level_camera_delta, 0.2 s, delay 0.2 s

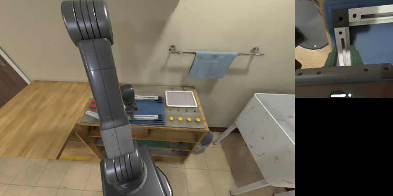R -97 654 463, 6 100 0, 6 0 100, 30. Base. Camera 1486, 0 72 70, 100 0 0

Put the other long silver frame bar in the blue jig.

R501504501500500503470 B500500500
